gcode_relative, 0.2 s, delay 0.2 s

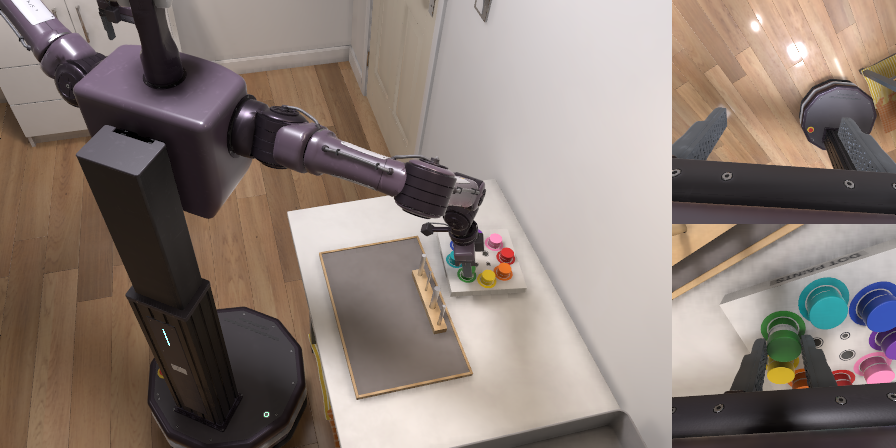R 270 -633 63, 6 -25 -97, 97 24 0, 33. L 437 421 343, 0 0 -100, 0 -100 0, 110. Base. Camera -688 -643 1302, 59 23 -77, 38 -92 2

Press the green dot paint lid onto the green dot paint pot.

T1 G91 G1 X0.9 Y0.2 Z-4.1 A0.0 B0.0 C0.0 S24.1
